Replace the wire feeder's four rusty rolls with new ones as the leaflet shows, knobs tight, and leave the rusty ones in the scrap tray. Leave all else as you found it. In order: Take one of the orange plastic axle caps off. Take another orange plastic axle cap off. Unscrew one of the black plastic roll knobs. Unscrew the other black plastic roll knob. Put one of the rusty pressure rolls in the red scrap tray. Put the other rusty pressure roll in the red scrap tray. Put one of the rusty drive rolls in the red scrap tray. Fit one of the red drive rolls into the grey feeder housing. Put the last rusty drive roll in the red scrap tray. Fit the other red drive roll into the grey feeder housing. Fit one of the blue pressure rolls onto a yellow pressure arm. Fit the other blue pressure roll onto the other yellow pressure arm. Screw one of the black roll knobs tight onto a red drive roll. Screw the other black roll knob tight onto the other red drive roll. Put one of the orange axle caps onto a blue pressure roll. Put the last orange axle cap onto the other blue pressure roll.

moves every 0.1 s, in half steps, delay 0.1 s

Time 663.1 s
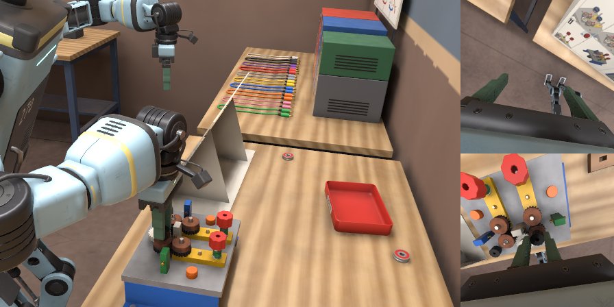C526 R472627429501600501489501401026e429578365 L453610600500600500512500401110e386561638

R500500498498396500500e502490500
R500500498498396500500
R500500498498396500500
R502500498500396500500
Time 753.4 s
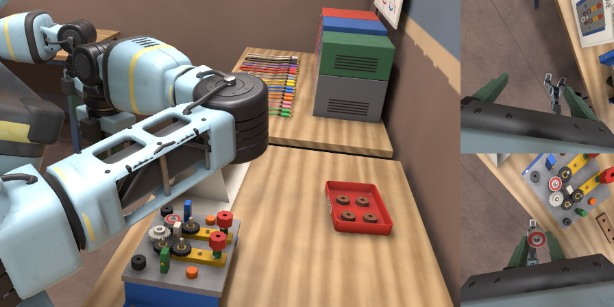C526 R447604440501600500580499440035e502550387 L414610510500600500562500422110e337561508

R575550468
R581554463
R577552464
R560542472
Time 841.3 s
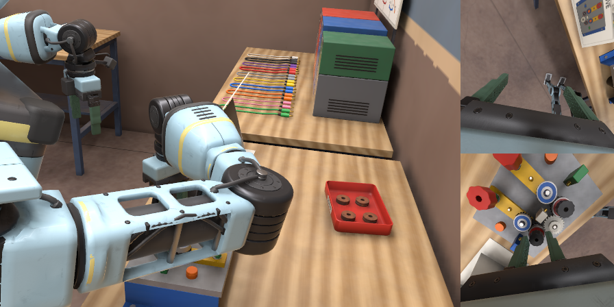C526 R475628447499600501429500430033e509578378 L414610510500600500562500422110e337561508

R502500501500418500500
R502500501500400500500
R500500500500398500500e502488501
R500500500500398500500
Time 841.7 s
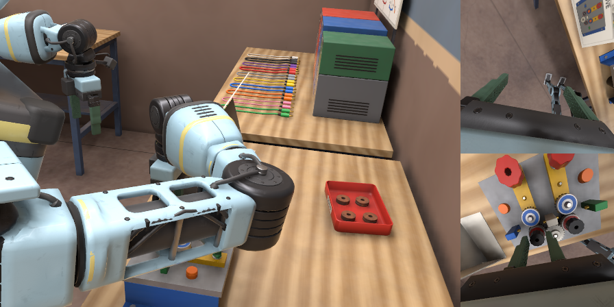C526 R475628447499600501481501402033e509576378 L414610510500600500562500422110e337561508

R500500500500398500500
R500500500500398500500
R500498500500396500500e502488501
R500500500500396500500
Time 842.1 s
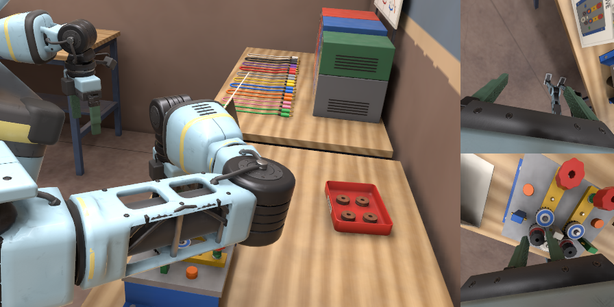C526 R475628447499600501555501416033e510574378 L414610510500600500562500422110e337561508

R500500500500398500500
R500500500500398500500
R500500500501396498500e500488500
R500500500501396498500
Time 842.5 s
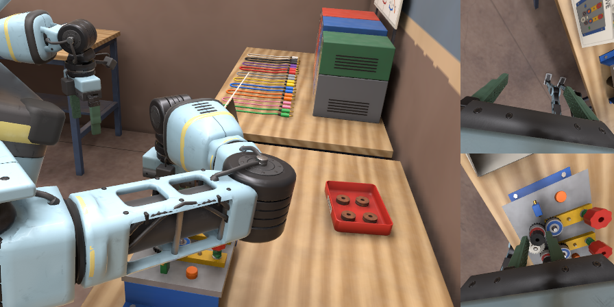C526 R475628447499600501598501479033e510573378 L414610510500600500562500422110e337562508

R500498500498398499500
R500502500498398499500
R500500500500398500500e502492501
R501500498500396500500
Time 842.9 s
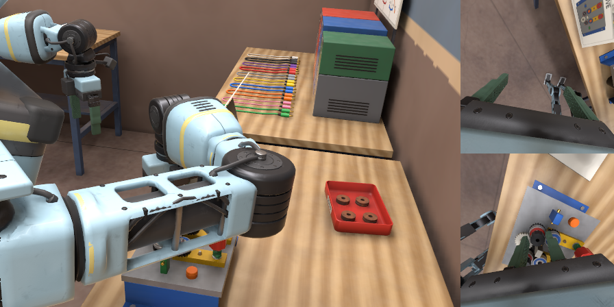C526 R475628447499600501585500553033e510571379 L414610510500600500562500422110e337561508

R500498500500396500500
R500498500500398500500
R500500500500398500500e499490502
R500500500500396500500
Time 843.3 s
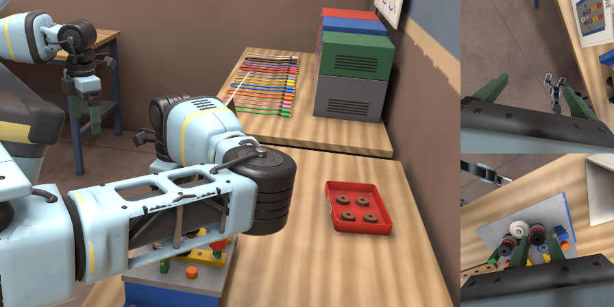C526 R475627447499600501523500597033e510570378 L414610510500600500562500422110e337562508

R500500500501396498500
R500502500500398500500
R500500500500398500500
R500500500500396500500e499490502
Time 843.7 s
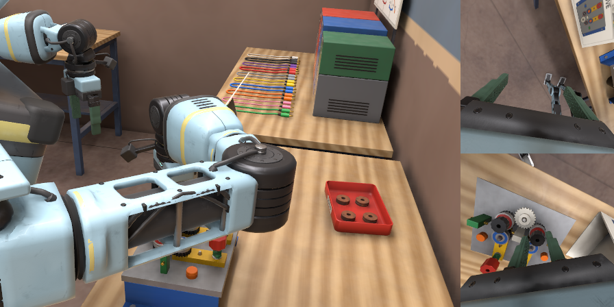C526 R475627447499600501448499585033e510569378 L414610510500600500562500422110e337561508

R500500500500396500500
R500498500500398500500
R500500500500406500500
R500500500501440498500
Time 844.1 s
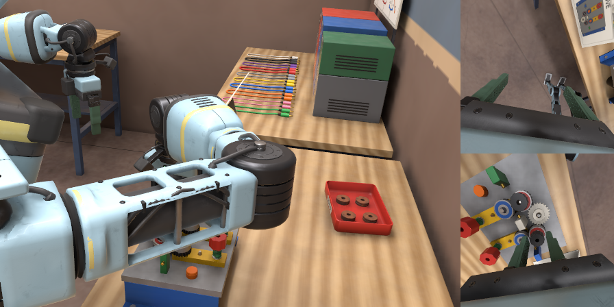C526 R475627447499600501403499525033e510568379 L414610510500600500562500422110e337561508

R500500500500478500500
R500500500500496500500
hold
R500500500500502500466
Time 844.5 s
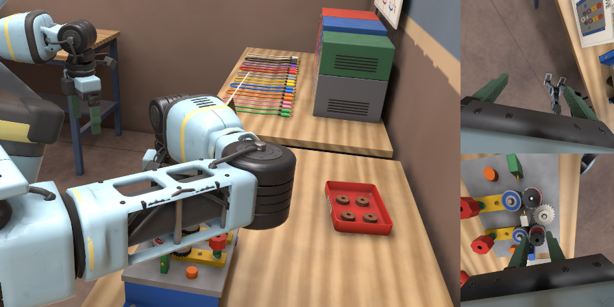C526 R475627447499600501400499507033e510568379 L414610510500600500562500422110e337561508

hold
R500498500500500500500
hold
R500500500500506500500
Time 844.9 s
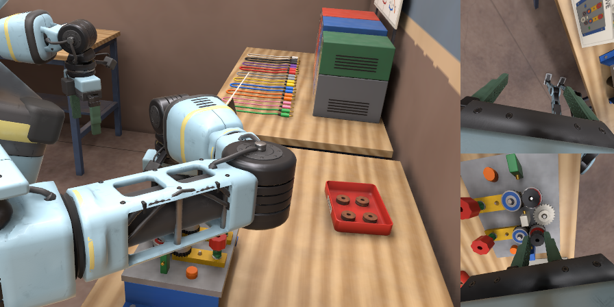C526 R475627447499600501400499507026e510568379 L414610510500600500562500422110e337561508

R500500500500544500500e500496500
R500500500500582500500
R500500500500600500500
R500500500500604500500e500502500
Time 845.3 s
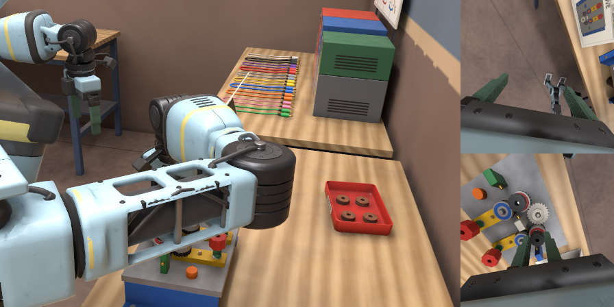C526 R475627447499600501411499546026e510568379 L414610510500600500562500422110e337561507

R500500500500604500500
R500500500500602500500
R500500500502602501500e500502500
R500500500502604501500
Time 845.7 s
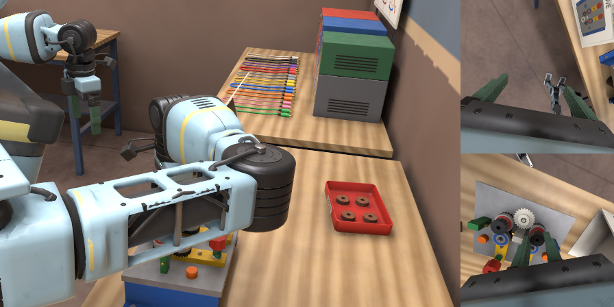C526 R475627447499600501470499595026e510569379 L414610510500600500562500422110e337561508

R500500500500604500500
R500500500502604501500e500502500
R500500500502602501500
R500500500500602500500
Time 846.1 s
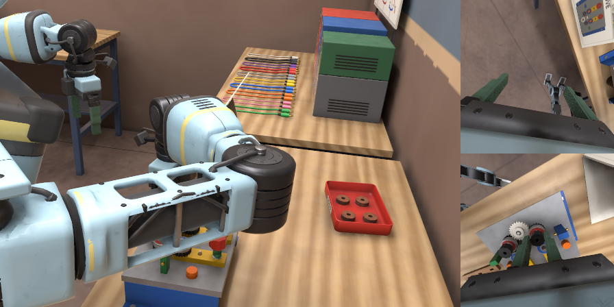C526 R475627447499600501546500589026e510570379 L414610510500600500562500422110e337561507

R500500500500602500500
R500500500500604500500e500502500
R500500500500602500500
R500500500500602500500
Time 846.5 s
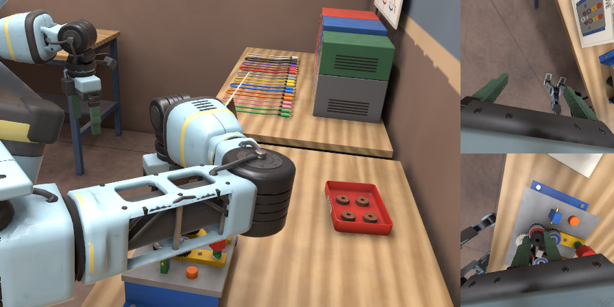C526 R475628448499600501595501531026e510571379 L414610510500600500562500422110e337561508

R500500500500602500500e501504498
R498500499500604500500
R498500499500604500500
R498500499500602500500e501506498
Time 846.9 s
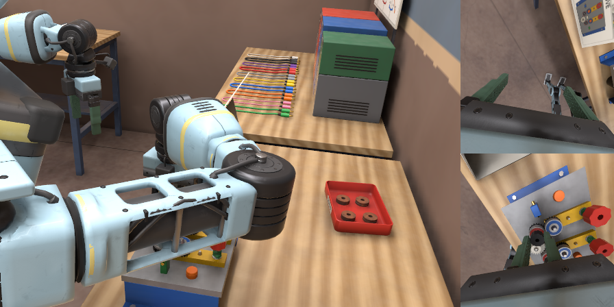C526 R475628448499600501590501456026e510572378 L414610510500600500562500422110e337561508

R498500499500602500500
R498500499500604500500
R498500499500604500500e500506500
R498500499500604500500
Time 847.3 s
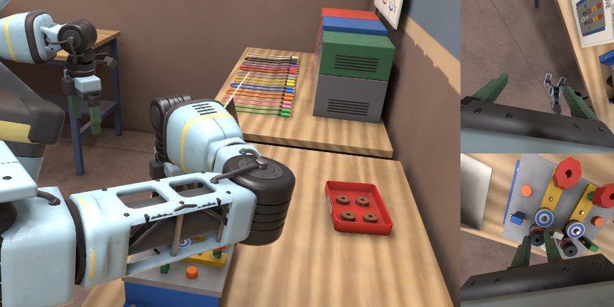C526 R475628447499600501533501406026e510574378 L414610510500600500562500422110e337561508

R498500499500604500500
R498500499502604501500e498508499
R497500501502602501500
R497500501500594500500
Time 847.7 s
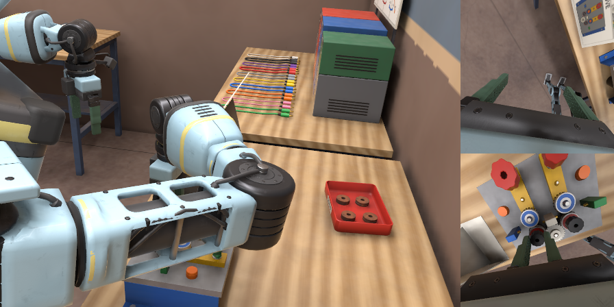C526 R475628447499600501457500410026e509576378 L414610510500600500562500422110e337561508

R497500501500560500500
R497500501502522501500
hold
R497500501500500500500
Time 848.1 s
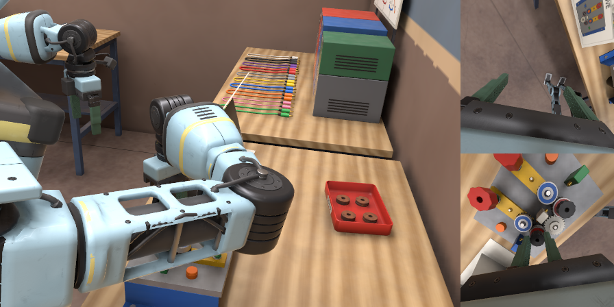C526 R475628447499600501428500431026e509577378 L414610510500600500562500422110e337561508

hold
R497500501500498500510
R497500501500498500507
hold
hold
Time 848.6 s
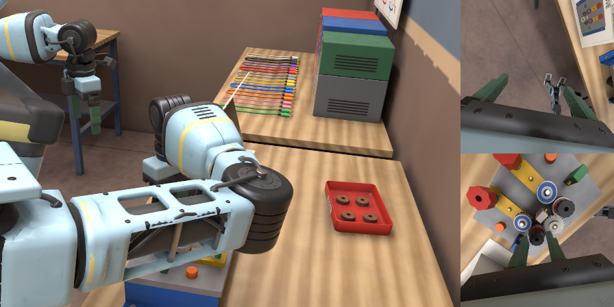C526 R475628447499600500428500431033e509577378 L414610510500600500562500422110e337561508

R502500501500492500500
R502500501500458500500e503490499
R500500500500420500500
R500498500500400500500
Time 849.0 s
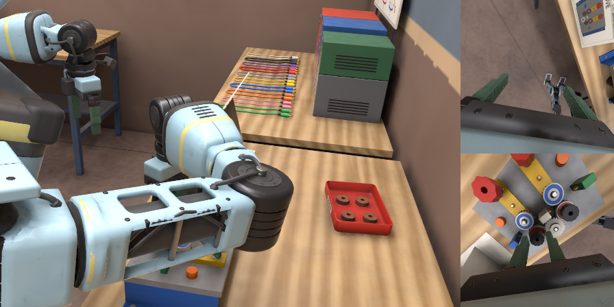C526 R475628448499600501444500417033e509576378 L414610510500600500562500422110e337561508

R500500500500396500500e503488499
R500500500500396500500
R500500500500398500500
R500500500500398500500
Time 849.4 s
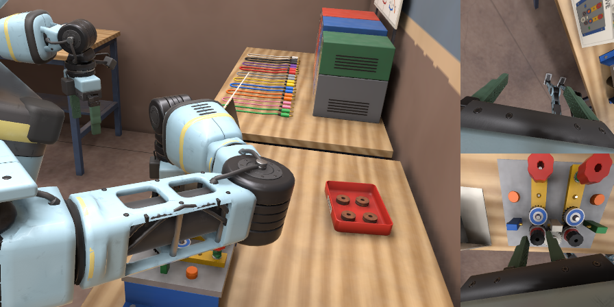C526 R475628448499600501519501402033e509574378 L414610510500600500562500422110e337561508

R500500500500398500500e502490501
R500500500500398500500
R501500498500398500500
R500498500500396500500
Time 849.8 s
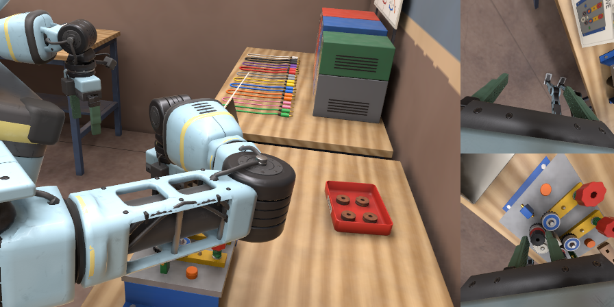C526 R475628447499600501582501443033e510573378 L414610510500600500562500422110e337561508

R500500500500396500500e499488502
R500500500501396498500
R500498500501398498500
R500502500498398499500
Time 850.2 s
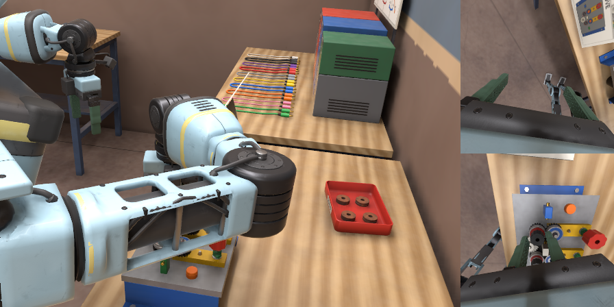C526 R475627447499600501599500517033e510571378 L414610510500600500562500422110e337561507

R500500500498398499500
R500500500500398500500e502490501
R500500500500396500500
R500498500500396500500
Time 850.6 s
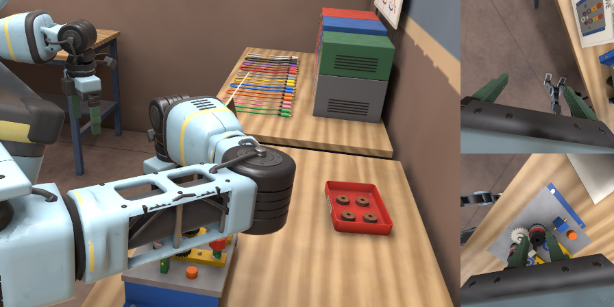C526 R475628447499600501559500581033e510570379 L414610510500600500562500422110e337561508

R500498500500398500500
R500500500500398500500e500492500
R500500500500396500500
R500500500500396500500
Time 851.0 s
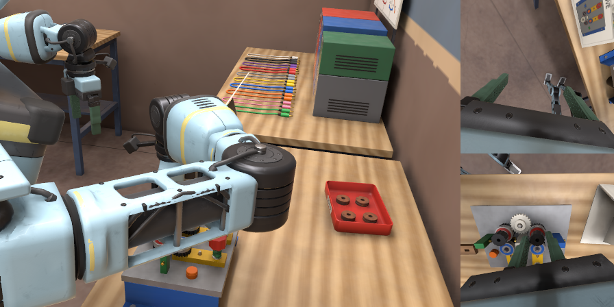C526 R475627447499600501485499599033e510569379 L414610510500600500562500422110e337561508

R500502500500398500500
R500500500501396498500e500494500
R500500500500398500500
R500500500500398500500
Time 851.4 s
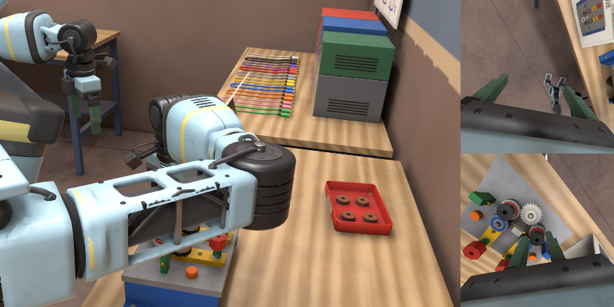C526 R475627447499600501420499559033e510568379 L414610510500600500562500422110e337561508

R500500500500406500500
R500498500500440500500
R500500500500478500500
R500500500
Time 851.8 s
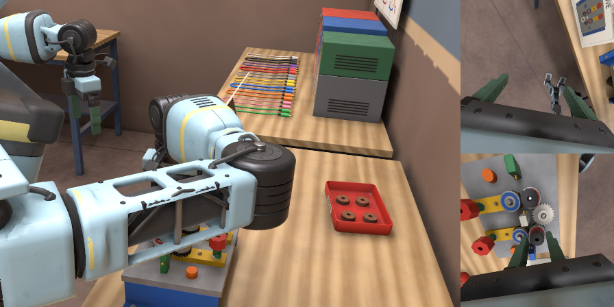C526 R475627447499600501400499508033e510568379 L414610510500600500562500422110e337561508

Re503492499
hold
hold
R500500500500500500466
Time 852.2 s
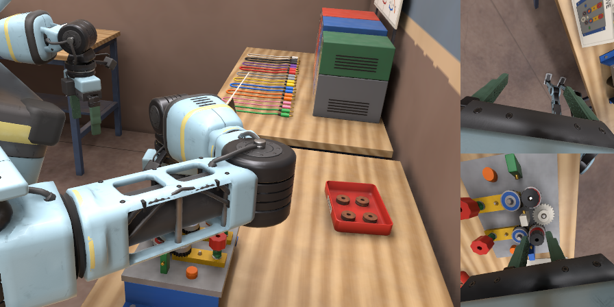C526 R475627447499600501400499508033e510567379 L414610510500600500562500422110e337562508

hold
hold
hold
hold
hold
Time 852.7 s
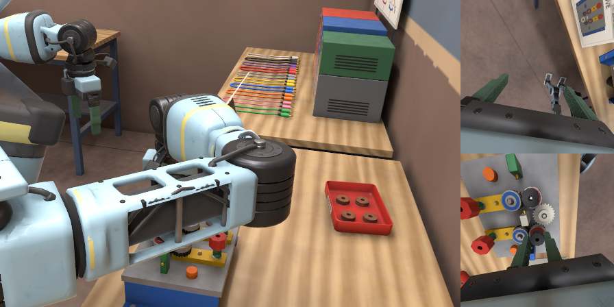C526 R475627447499600501400499508026e510567379 L414610510500600500562500422110e337562508

R500500500500508500500
R500500500500544500500
R500500500500582500500
R500500500500598500500e501502498
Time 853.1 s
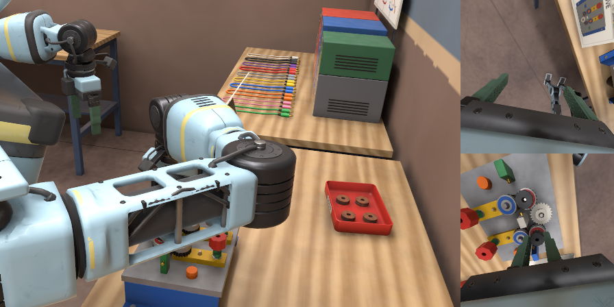C526 R475627447499600501405499530026e510568379 L414610510500600500562500422110e337562508

R500500500500602500500
R500500500500604500500
R500500500500602500500e501500498
R500500500502602501500
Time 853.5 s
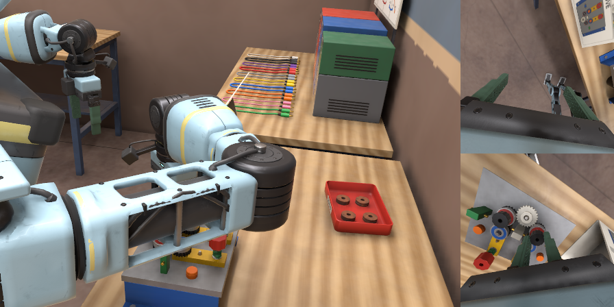C526 R475627447499600501453499588026e510569379 L414610510500600500562500422110e337562508

R500500500500604500500
R500498500500604500500
R500498500502602501500e501500498
R500498500502602501500
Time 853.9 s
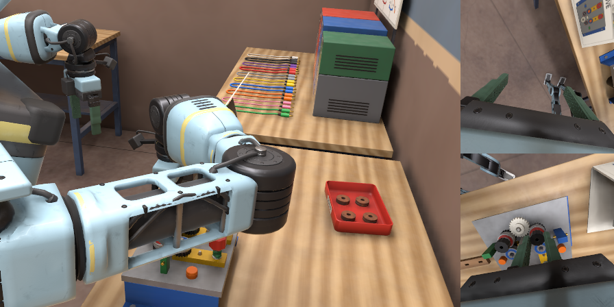C526 R475627447499600501528500596026e510570379 L414610510500600500562500422110e337562508

R500498500500604500500
R500498500500604500500e501502498
R500498500502604501500
R500498500502604501500
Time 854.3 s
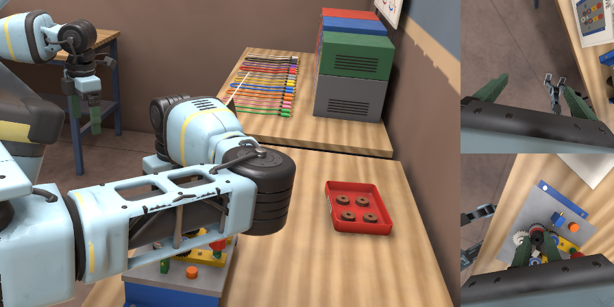C526 R475627447499600501587501549026e510570379 L414610510500600500562500422110e337561508

R500498500500602500500
R500498500500602500500e500500500
R500498500500604500500
R500498500500604500500
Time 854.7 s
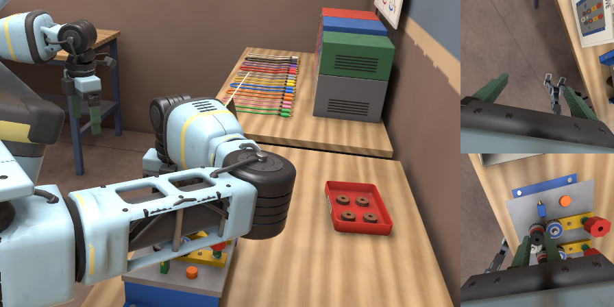C526 R475628447499600501597501474026e510572378 L414610510500600500562500422110e337561508

R500498500500602500500
R500498500500604500500e500502500
R500498500500604500500
R500498500500604500500
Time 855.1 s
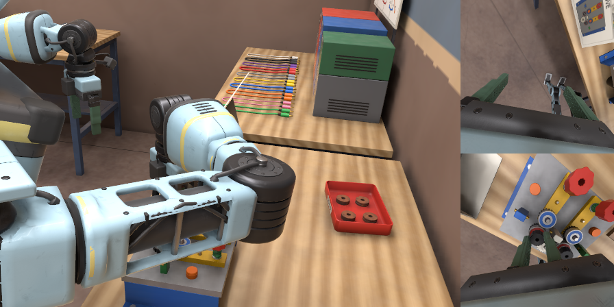C526 R475628447499600501551501414026e510573378 L414610510500600500562500422110e337561508

R498498499500604500500e500504500
R498498499500606500500
R500498500500606500500
R500500500502608501500
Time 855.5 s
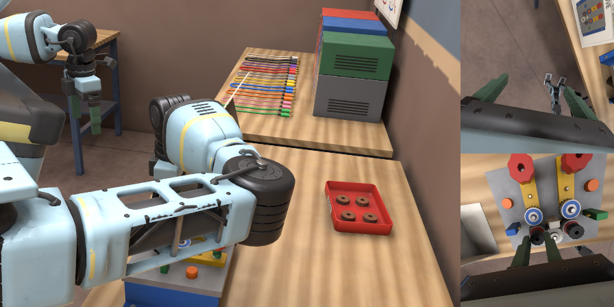C526 R475627447499600500477500403027e509574378 L414610510500600500562500422110e337562508

R500500500502600501500e499506497
R500500500500562500500
hold
hold
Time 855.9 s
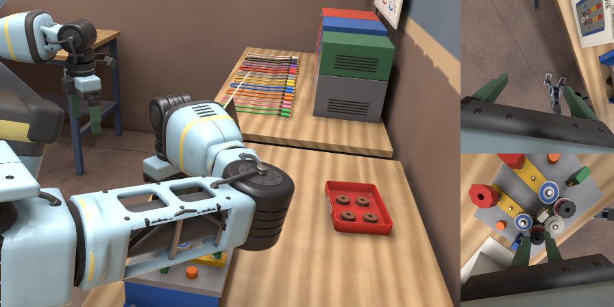C526 R475627447499600501429500430027e509576378 L414610510500600500562500422110e337561507

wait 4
R501502498
hold
hold
R499502497500504500510
R499502497500504500507
hold
hold
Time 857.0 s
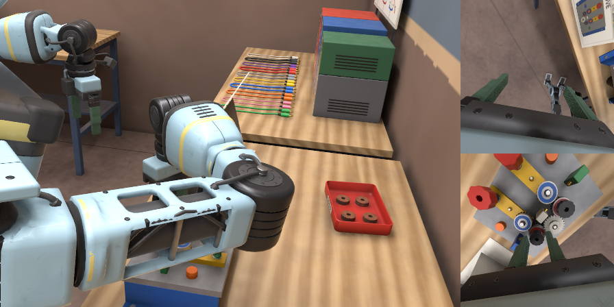C526 R475628447499600501428500430036e509576378 L414610510500600500562500422110e337561508

R502490501500500500500
R502476501
R512468507500488500500
R534470518498466499500
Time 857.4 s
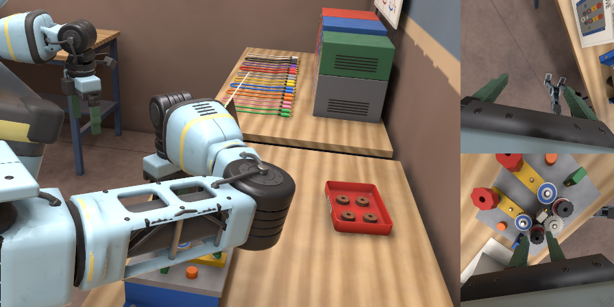C526 R475625447499600501428500431033e509575378 L414610510500600500562500422110e337561508

R558480527498450499500
R576492537500444500500
R574498536500444500500
R558500527498444499500
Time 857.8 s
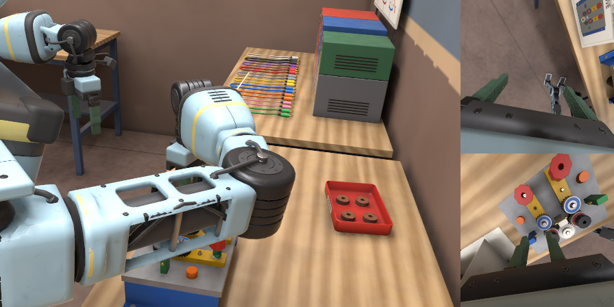C526 R487621453499600500454500411033e509571379 L414610510500600500562500422110e337561508

R535500516498456499500
R515500506500478500500
hold
hold
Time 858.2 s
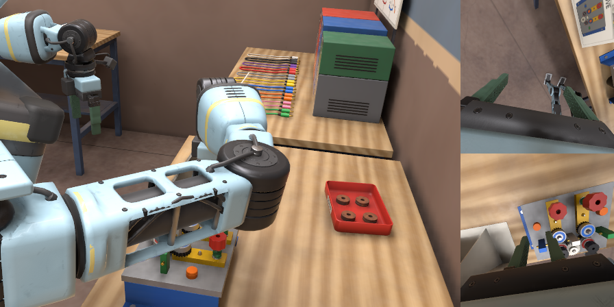C526 R495621457499600500483499401033e508570381 L414610510500600500562500422110e337561508

hold
R497526501e501508498
R495552502502500501500e500524496
R497564501e498534495
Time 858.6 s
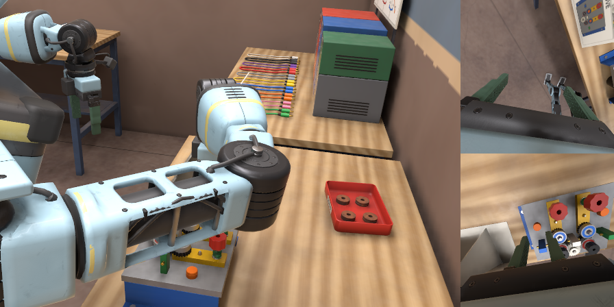C526 R495623457499600500483500401033e508571381 L414610510500600500562500422110e337561508

R499558502e497528497
R500550500e496522499
R498536499
R499524502
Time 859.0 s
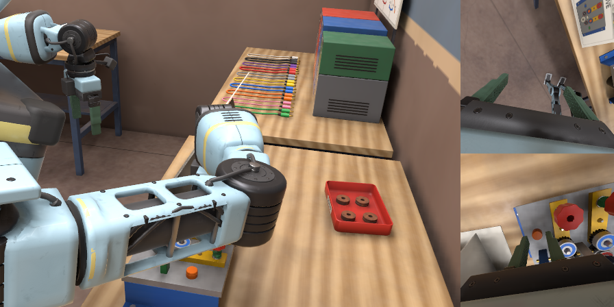C526 R495636457499600500483500401033e507577381 L414610510500600500562500422110e337562508

R500518500
hold
R500502500502500501500
hold
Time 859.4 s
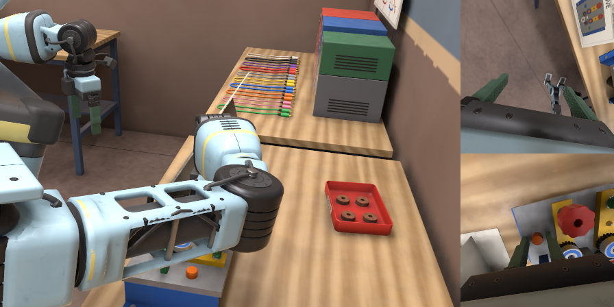C526 R495639457499600500483500401033e506579381 L414610510500600500562500422110e337561508

hold
R500500500500500500466
hold
hold
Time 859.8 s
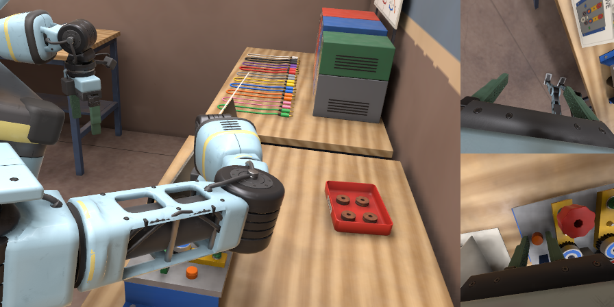C526 R495639457499600501483501401025e507579381 L414610510500600500562500422110e337561508

hold
R500498500
R500486500
R500472500
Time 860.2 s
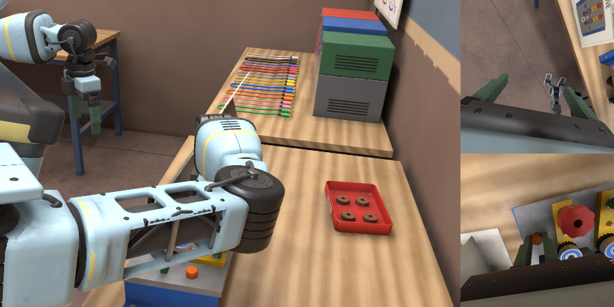C526 R495639457499600501483501401021e507579381 L414610510500600500562500422110e337561508

R500456500
R499444497
R496436494
R488436487
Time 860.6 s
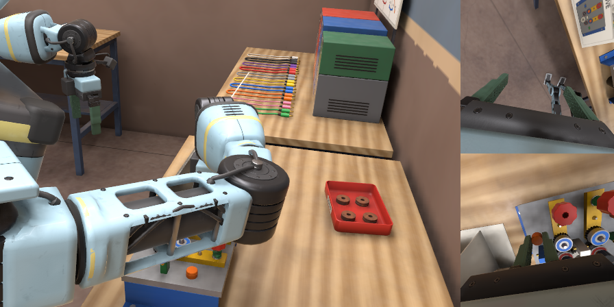C526 R494629457499600501483501401021e508575380 L414610510500600500562500422110e337561508

R470456467e518472481
R453482449e523490470
R456496453
R470500467
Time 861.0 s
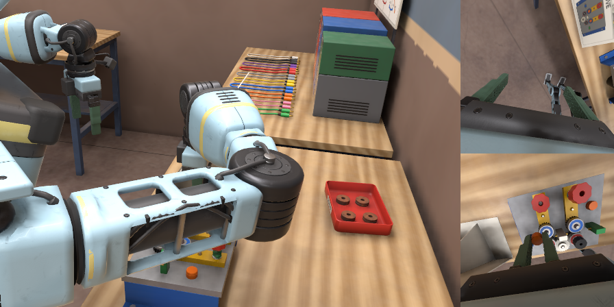C526 R487621449499600502483502401021e512571376 L414610510500600500562500422110e337562508

R485502483
hold
hold
hold
R499518502499500497500
